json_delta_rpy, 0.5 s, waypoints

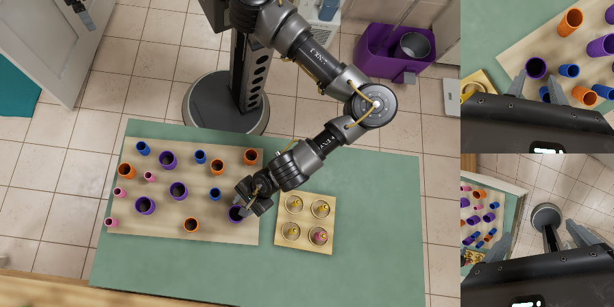R 453 59 428, 0 0 -100, 0 -100 0, 110. L 258 674 123, 38 10 -92, 26 -97 0, 44. Camera 363 748 1101, -14 -25 -96, -91 41 3

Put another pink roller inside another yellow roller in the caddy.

{"right": {"position": {"x": 0.0, "y": 0.1, "z": 0.0}}, "left": {"position": {"x": 119.1, "y": -112.8, "z": -1.4}, "rotation": {"roll": 0.1, "pitch": -0.2, "yaw": -33.9}}}
